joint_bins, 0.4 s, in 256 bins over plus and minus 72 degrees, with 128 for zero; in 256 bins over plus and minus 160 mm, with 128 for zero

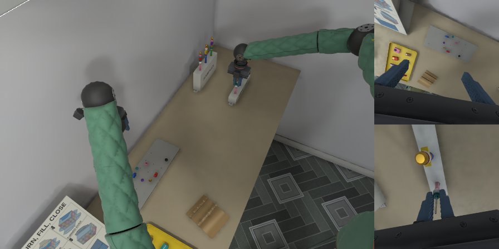R joints 60 85 -84 81 91 -65 -86, 608 -859 119, 0 0 -100, -99 15 0, 14. L joints 71 0 -51 70 56 -116 55, 888 -150 422, 0 0 -100, 0 -100 0, 110. Torso joints 835. Base. Camera 501 207 1123, 22 -56 -80, -94 -33 -2

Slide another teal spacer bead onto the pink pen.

128 128 128 128 128 128 128 67 128 128 128 128 128 128 128 255 128 128 128 128
